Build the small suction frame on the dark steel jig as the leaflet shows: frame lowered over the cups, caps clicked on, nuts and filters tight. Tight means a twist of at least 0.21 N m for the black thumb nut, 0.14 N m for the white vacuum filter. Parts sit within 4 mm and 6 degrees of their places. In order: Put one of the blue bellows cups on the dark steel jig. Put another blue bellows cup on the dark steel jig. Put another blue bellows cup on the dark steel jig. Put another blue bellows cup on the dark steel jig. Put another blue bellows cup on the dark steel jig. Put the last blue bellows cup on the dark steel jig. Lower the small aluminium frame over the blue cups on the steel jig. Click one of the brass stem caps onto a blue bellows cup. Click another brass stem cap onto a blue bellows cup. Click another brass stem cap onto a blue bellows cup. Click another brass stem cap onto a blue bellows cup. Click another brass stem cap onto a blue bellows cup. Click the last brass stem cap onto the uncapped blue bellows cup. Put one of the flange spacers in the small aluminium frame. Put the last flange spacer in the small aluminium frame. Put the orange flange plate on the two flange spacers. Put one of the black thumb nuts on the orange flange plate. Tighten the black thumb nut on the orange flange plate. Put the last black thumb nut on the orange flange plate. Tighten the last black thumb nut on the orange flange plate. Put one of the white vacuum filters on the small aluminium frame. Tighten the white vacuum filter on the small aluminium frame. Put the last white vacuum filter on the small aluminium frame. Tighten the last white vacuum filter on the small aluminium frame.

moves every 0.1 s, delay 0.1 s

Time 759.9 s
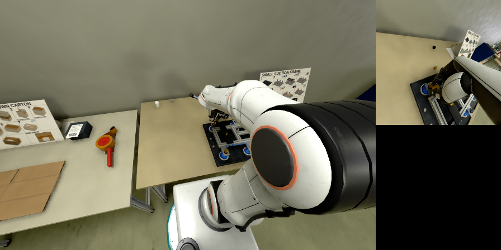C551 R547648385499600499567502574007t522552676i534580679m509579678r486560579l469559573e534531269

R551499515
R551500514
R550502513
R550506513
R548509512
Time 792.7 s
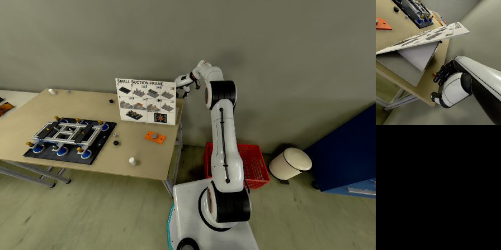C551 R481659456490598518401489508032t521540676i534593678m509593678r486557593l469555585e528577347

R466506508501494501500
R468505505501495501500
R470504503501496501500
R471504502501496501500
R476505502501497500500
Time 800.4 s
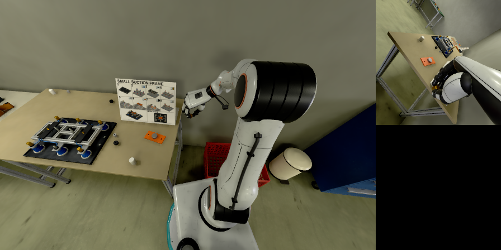C551 R506645391485597520402489482008t521550677i534578678m509579679r486561579l469559572e536536298

R498498497 B477530501
B470537501
B466543501
B463547501
B462548501
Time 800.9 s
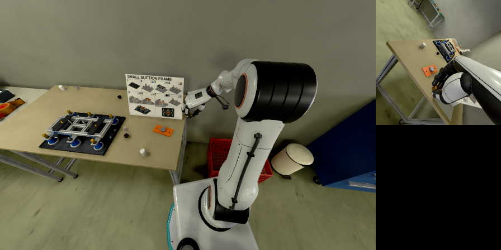C551 R506645390485597520402489482008t521550677i534578678m509579679r486561579l469559572e537536298

B462548501
B465544502
B469540502
B474532501
B482523500
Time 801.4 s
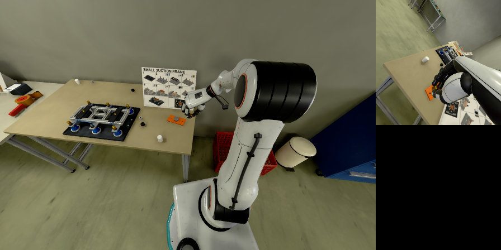C551 R506645391485597520402489482008t521550677i534578678m509579679r486561579l469559572e537535299

B490513500
B497505500
B501506498
B503513495
B504522493
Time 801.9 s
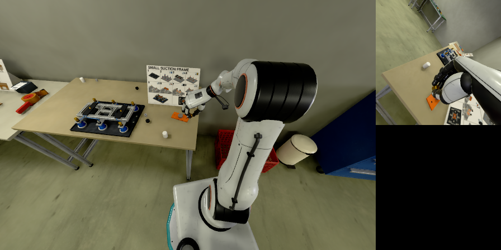C551 R506645391485597520402489482008t521550677i534578678m509579679r486561579l469559572e537536299

B505530491
B506537488
B507543485
B508549483
B509555482
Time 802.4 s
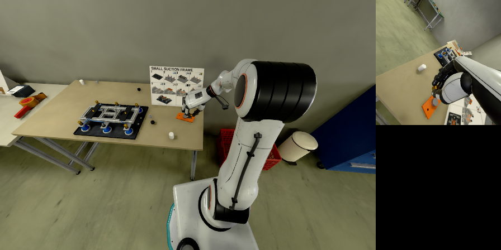C551 R506645391485597520402489482008t521550677i534578678m509579679r486561579l469559572e534536299

B510559481
B511563479
B511565478
B512567478
B512569477
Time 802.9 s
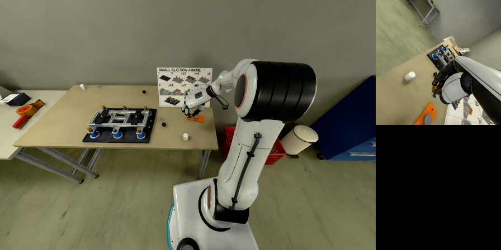C551 R506645391485597520402489482008t521550677i534578678m509579679r486561579l469559572e533536299

B512569477
B512569477
B512568477
B512565478
B511562479
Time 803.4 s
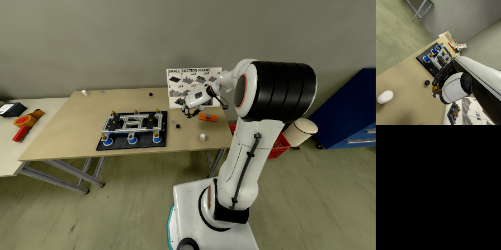C551 R506645391485597520402489482008t521550677i534578678m509579679r486561579l469559572e534535299

B510558481
B509553483
B508548484
B507543485
B506536488
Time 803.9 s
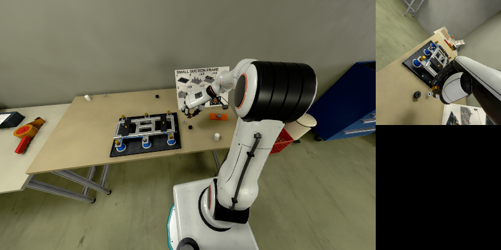C551 R506645391485597520402489482008t521550677i534578678m509579679r486561579l469559572e538535299

B505528491
B503521493
B502514495
hold
hold
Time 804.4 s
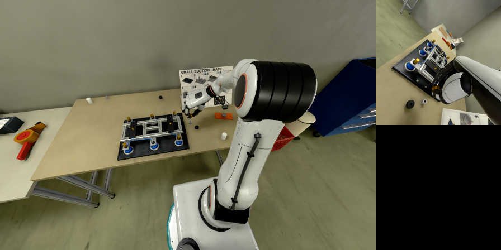C551 R506645391485597520402489482008t521550677i534578678m509579679r486561579l469559572e538535299

hold
hold
hold
R490500492
R478501484500499500500
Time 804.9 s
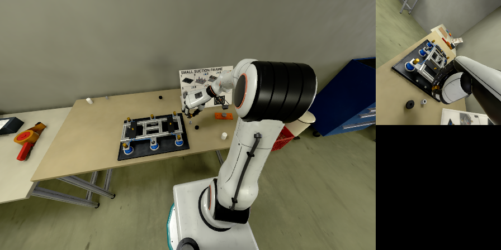C551 R506645391485597520402489482008t521550677i534578678m509579679r486561579l469559572e537536299

R467501477t500512497
R460501472t500514496i498494498
R456502467t500516496m500492497
R455503466t501517495i498493498m500491496
R454503468
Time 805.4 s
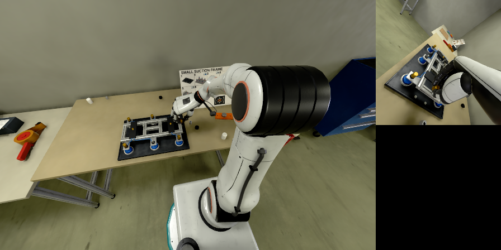C551 R488646378486597520402490481008t520550677i534578678m509580679r486561579l469559572e533533289

R454503471
R453503470
R453503469
R453503467
R457505469500501502500
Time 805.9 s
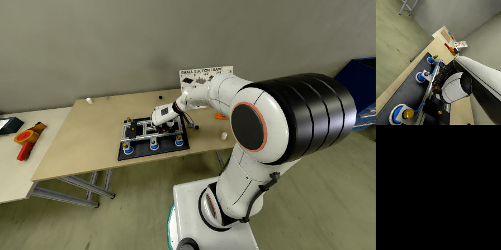C551 R459649360487597520402491481007t520550677i534577678m509580679r486561579l469559572e531531278

R469510477
R482513486
R493509494
hold
R501499500
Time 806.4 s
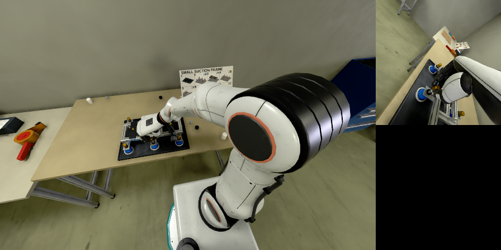C551 R447654351487597520402490482007t520550677i534577678m509580679r486561579l469559572e529531278

hold
hold
R503501502498499501500
R504503504496498502500
R503502504496498502500
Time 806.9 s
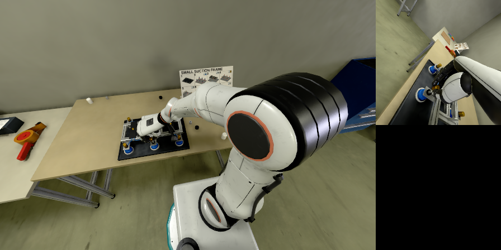C551 R447654351485597519402488482007t520550677i534577678m509580679r486561579l469559572e529531279

R502501501
R502504500
R502507500
R501505500
hold
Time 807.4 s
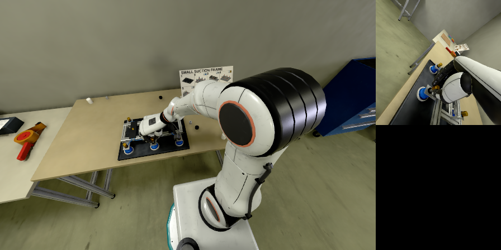C551 R448657352483597515403486480007t520550677i534577678m509580679r486561579l469559572e527532284

R501500499
Rt503516495m499490495
hold
R500503499
R500507499500499499500t502514496i499494498m499492497
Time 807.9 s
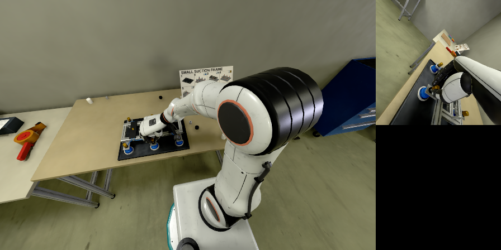C551 R448657352483597515403486480007t521550677i534578678m509579679r486561579l469559572e527532284

R500509499t501512497i499495498m500493497
R500507500
R501504500t501513496
Rt502515495i498494498m499492496
Rt502516495m499491496
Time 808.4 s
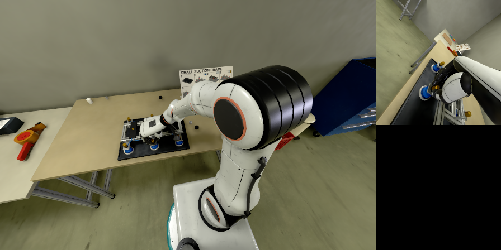C551 R448660352484598515403487480007t521550677i534577678m509579679r486561579l469559572e526532286

Rt502516495i498493497
Rt501512497i499495498m500493497
R501501499500499500500t501504499i500498499m500498499
R501499499t500499500i500501500m500501500
Rt500499500i500501500m500501500
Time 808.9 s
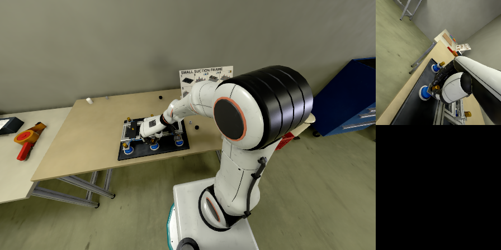C551 R448660352484598515403487479009t521549677i534578678m509580679r486561579l469559572e526532286

R501497500t500498500i500502500m500502500
R500487500t500498500i500503500m500502500
R500475500t500495500i500508500m500507499r500499502l500499502
R501470499t501490499i500512500m500511499
R502473499t501493499m500509499r500497508l501497507
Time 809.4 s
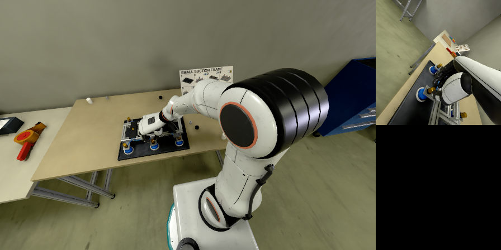C551 R448651352484597515403487479024t521543677i534587678m509588678r486560581l469559574e529531281

R501484499500499500500t501498500m500504500r500498505l501498504
R501495500r500496506l501498508
Rr500497505
Rt500501500l501499505
Rr500500503
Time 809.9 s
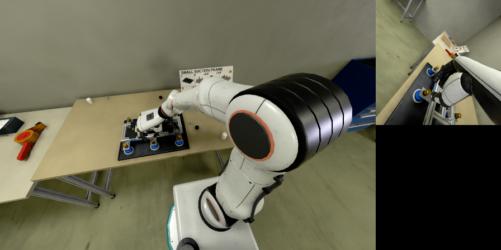C551 R448647352484597515403487478030t521541677i534592678m509592678r486555590l469555583e530531279

Rr500501502l501500502
Rr500501502 B501502500
Rr500501502 B502507500
R500499500 B504515500
Rr500501501 B506523500
B508530500
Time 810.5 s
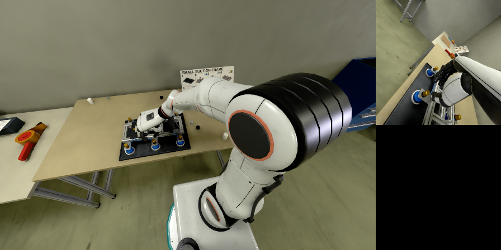C551 R448647352483597515403487478030t521541677i534592678m509592678r486556593l470555585e528531279

B510537500
B513543500
B514549500
B515554499
B517559499
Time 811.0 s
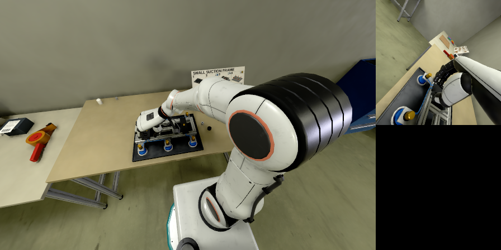C551 R448647352483597515403487478030t521541677i534592678m509592678r486557594l470555585e526531279

B518562500
B518565500
B518566500
B519568500
B519568500
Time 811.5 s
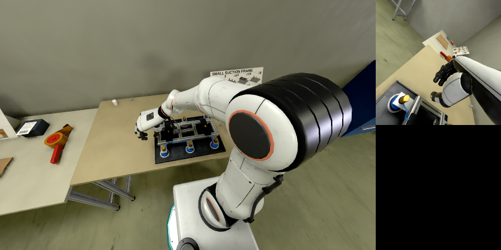C551 R448647352483597515403487478030t521541677i534592678m509592678r486557594l470555585e526531279

B519566500
B519565499
B518563499
B516559500
B515555500
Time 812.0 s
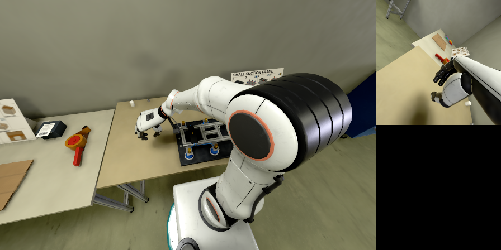C551 R448647352484598515403487478030t521541677i534592678m509592678r486557594l470555585e527531279

B514549500
B513544500
B511537500
B508530500
B506523500
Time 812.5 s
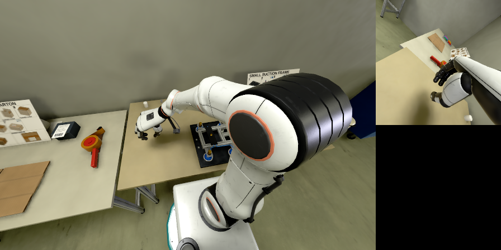C551 R448647352484598515403487478030t521541677i534592678m509592678r486557594l470555585e530531278

B504516500
B502508500
hold
hold
hold
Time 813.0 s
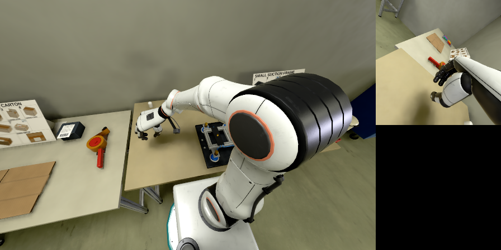C551 R448647352484598515403487478030t521541677i534592678m509592678r486557594l470555585e530531278

hold
R501500506500504500500t500499500i499501500m500501500
R502501513499508500500
R503503520498512499500i500501500
R502503525498516499500t500499500m500501500
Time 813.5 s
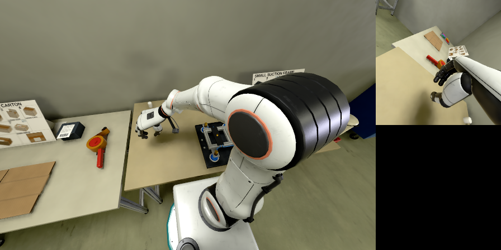C551 R448648356485598515402487486032t521540677i533593678m509593678r486557594l470555585e529531280

R501503527499518500500
R500503526500518500500
R500502526499518500500
R501501526499518500500
R502500524500518500500
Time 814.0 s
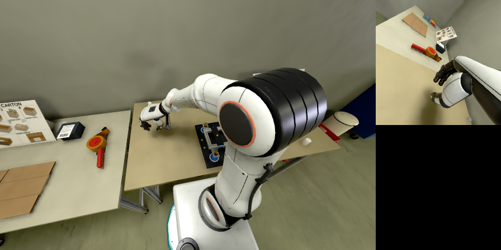C551 R448650369491599514402488517033t521539677i534593678m509594678r486557594l470555585e527532284

R502501523500518500500
R502502525500518500500
R502503527500518501500
R501503526499518501500
R501503524499517500500
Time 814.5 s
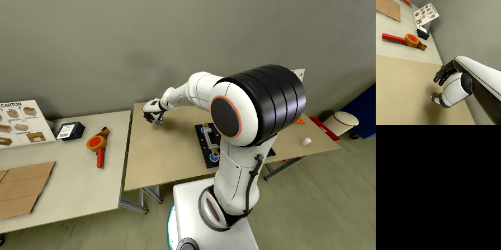C551 R449652385495599513415489552033t521539677i534593678m509594678r486557594l470555585e524533289

R500502522500516500500
R500502520500515500500
R501501518500513501500
R501500515501511501500
R501500513501509500500
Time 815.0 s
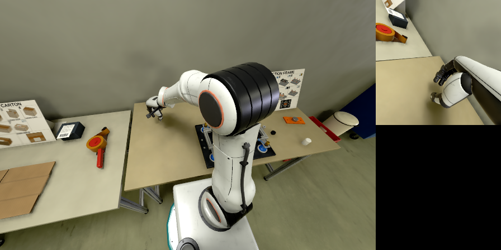C551 R450654395498599511431491572033t521539677i534593678m509594678r486557594l470555585e521535294

R501500513500509500500
R501501513500509501500
R502502512500509501500
R502501512500509500500
R502500512500510500500
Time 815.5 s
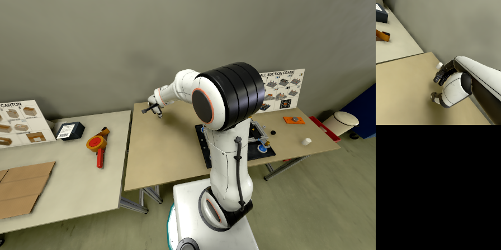C551 R449655403498599510445491583033t521539677i534593678m509594678r486557594l470555585e518537298

R502500516500512501500
R502500521500515501500
R503501524500517501500
R503502526500518501500
R503502526500518502500
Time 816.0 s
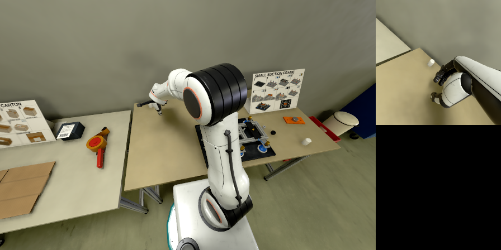C551 R450656412499600509468492594033t521539677i534593678m509594678r486557594l470555585e513540303

R503502526500518502500
R503501525501518501500
R502502525501518501500
R502502525501518501500
R503503524500518501500
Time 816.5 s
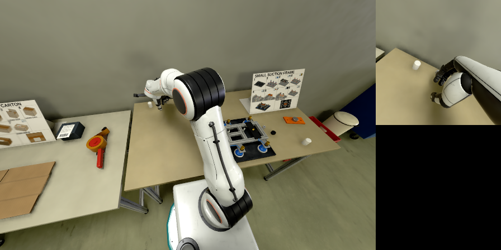C551 R450658428498600508505492600033t521539677i534593678m509594678r486557594l470555585e505549315

R502503524500518502500
R502502525501518502500
R502502526501518501500
R501503526501518501500
R501503526501518501500
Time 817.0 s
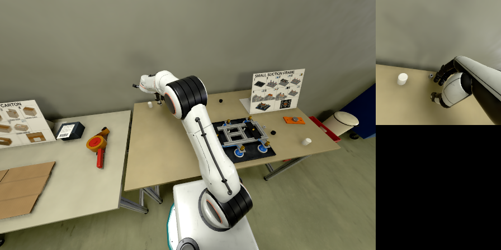C551 R451659443497600508538493592033t521539677i534593678m509594678r486557594l470555585e497562326

R503504524501518502500
R503504523502518502500
R503503523502518501500
R502502520501515501500
R501503517501512501500
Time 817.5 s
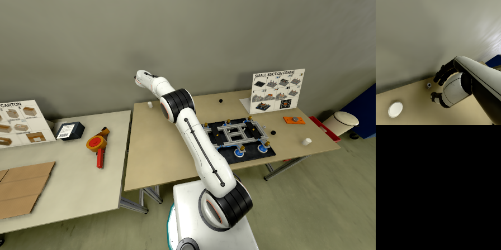C551 R451661455497599511565493576033t521539677i534593678m509594678r486557594l470555585e491578335

R501502510501507501500
hold
hold
hold
R501501499
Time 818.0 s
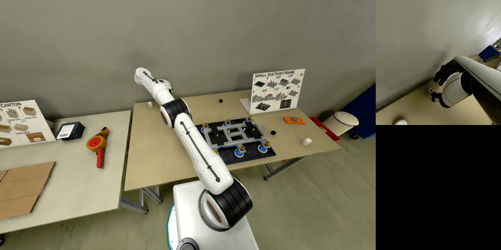C551 R451662460497599512574494567033t521539677i534593678m509594678r486557594l470555585e489591340

R502508499
R503515500
R504522501500501500500
R503524503t500503500i500498500m500497500
R502519503t500506500i500496500m500494500
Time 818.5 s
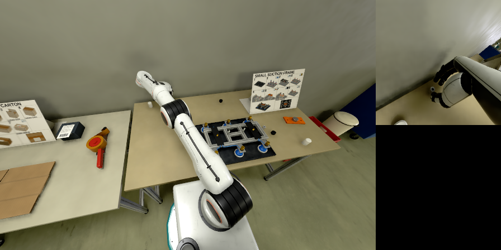C551 R452670461498599512574494567033t521539677i534593678m509594678r486557594l470555585e488595341

R501510501i500496500
R501503500t500505500i500496500m500494500
Rt500504500i500496500m500494500
Rt500504500i500496500m500494500
Rt500505500i500495500m500494500
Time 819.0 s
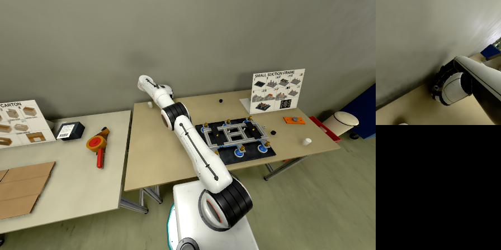C551 R452675462497599512574494567019t522546677i534588678m509585678r486557594l470555585e488597342

Rt500505500i500495500m500494500
Rt500505500i500495500m500494499
Rt500502499i499500500m500498499
Rt500506498i499499499m500497498r500500499l500500499
Rt500511496i499497498m500495497r500500496l500500496
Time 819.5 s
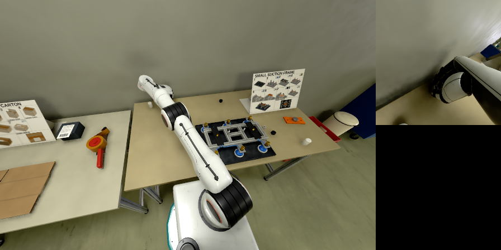C551 R452675462497599512574494567011t522549677i534583678m509580679r486557594l470555585e488597342

Rt500514496i499494498m500493497l501500496
Rr500500496l501501496
Rr500500496l501501496
Rr500500496
R502499499t500508498i499496499m499495498r500501496l500501497
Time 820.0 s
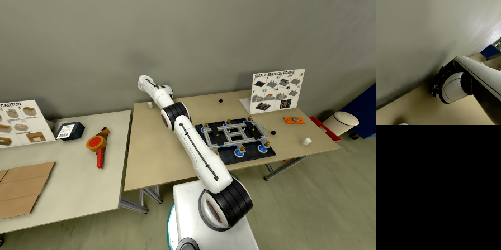C551 R452675462497599512574494567009t522551677i534583678m509580678r486557588l470556580e488597342

Rr499501496l500501497
Rr499501496l500501497
R502494497r499501496l500501497
R505486495500501500500
R511481490500502500500t499509497r500502498l500501498
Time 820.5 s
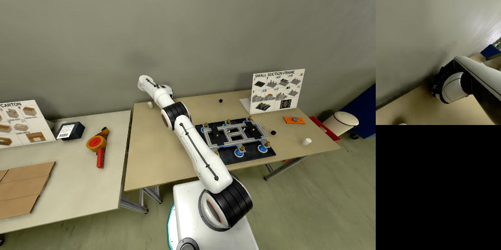C551 R453675461497599512574494567009t522551677i533583678m508579678r486558582l469558575e488596341

R520483482500504500500
R526485475500504500500t499510497r500502499
R531486470500504500500t500511496i499495498m500494497r499502499
R537488466500505500500t500512496
R540489463499506500500m500493497
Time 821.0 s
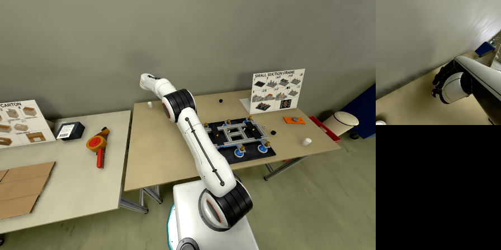C551 R465666450498599513578493562009t522551676i533583678m509579678r486560580l469559573e497569332

R542488462498506499500
R542488463498506499500
R541490465499505499500
R541490465499505499500
R540488465499506499500
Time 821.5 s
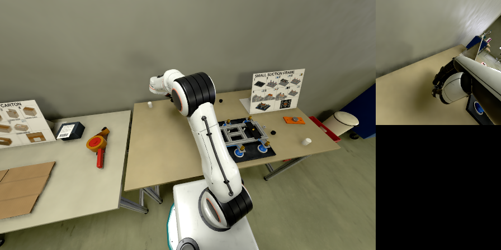C551 R487660430499599514584494554008t522551676i533583678m509579678r485561580l469559573e508549317

R540487465499506499500
R541487465498506499500
R542488465498506499500
R542490466499506499500
R541489465499506499500
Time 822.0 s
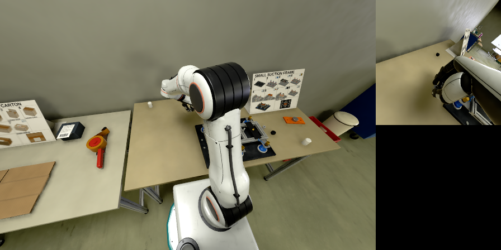C551 R509654411500599513589494545008t522551676i533583678m509579678r485561580l469559573e520538302

R541486463499506499500
R541486462499505500500
R542488461499505499500
R541488462499506499500
R540487463499506499500
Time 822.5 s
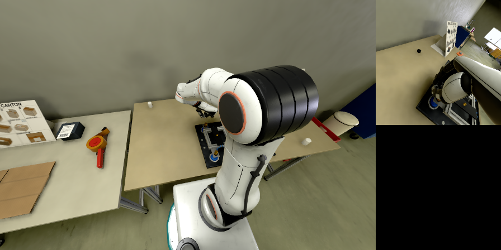C551 R529649393501599514593494537008t522551676i533583678m509579678r485561580l469559573e529532285

R541487464498506499500
R541488464498506499500
R540490465499506499500
R539492466499506499500
R532498472499505499500
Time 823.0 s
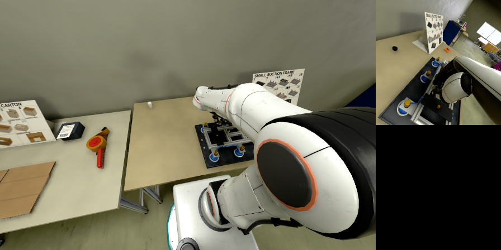C551 R554642371502599513596495526008t522551676i533583678m509579678r485561580l469559573e536531258

R523505480499504498500
R513506489499503498500
hold
R501500501t499511497m500494497
Rt499508498i500497499m500495498
